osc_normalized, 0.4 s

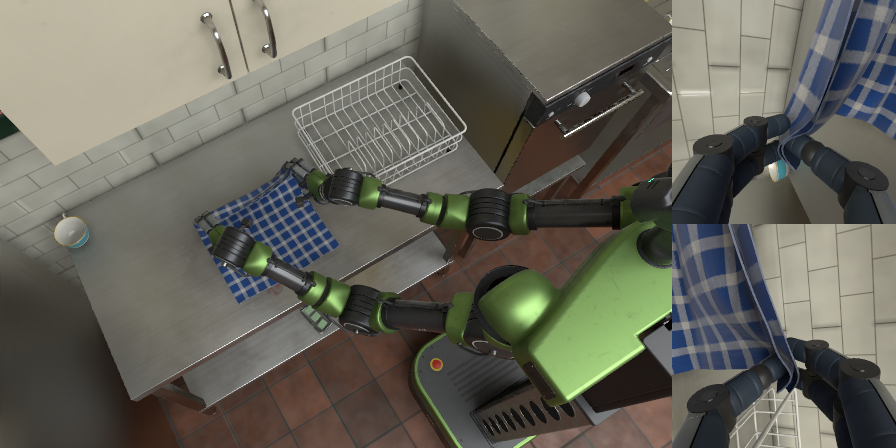R 726 349 1072, 92 28 -28, 29 0 96, 0, tips 0 -4 145, 12 7 147, -12 3 147. L 704 617 1073, 90 16 -40, -40 -7 -91, 0, tips 0 8 145, 12 -4 147, -12 -4 146. Camera 12 596 2360, 36 -19 -91, -51 -86 -3

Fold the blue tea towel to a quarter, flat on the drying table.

[-0.132, 0.000, -0.059, 0.023, -0.020, -0.125, 1.00, 0.000, 0.000, 0.000, 0.000, 0.000, 0.000, 0.000, 0.000, 0.000, -0.145, -0.007, -0.056, -0.013, 0.041, 0.001, 1.00, 0.000, 0.000, 0.000, 0.000, 0.000, 0.000, 0.000, 0.000, 0.000]
